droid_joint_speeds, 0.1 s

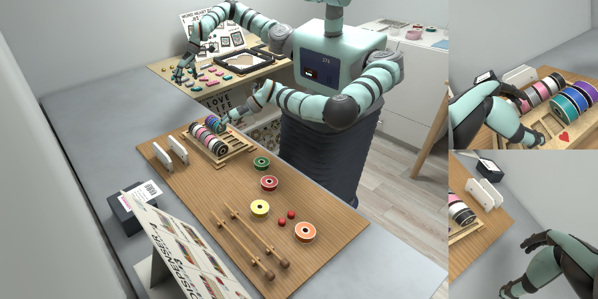R joints 75 107 -60 119 100 -63 58, 492 -383 182, 0 0 -100, 100 0 0, 68, tips 13 -1 105, 20 80 105, 6 79 105. L joints 94 34 -83 113 54 -79 139, 487 -96 93, 10 -44 -89, -98 9 -15, 60, tips 12 -4 105, 20 -77 106, 5 -76 106. Torso joints 192. Base. Camera 1026 655 704, -44 -65 -62, -80 59 -6

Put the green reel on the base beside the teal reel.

[0.00, 0.00, 0.00, 0.00, 0.01, -0.01, 0.00, 0.16, 0.000, 0.000, 0.000, 0.000, 0.000, 0.000, 0.000, 0.000, 0.000, 0.33, 0.05, -0.16, 0.03, 0.64, -0.43, -0.32, 0.21, 0.000, 0.000, 0.000, 0.000, 0.000, 0.000, 0.000, 0.000, 0.000, -0.001, 0.000, 0.000, 0.00]
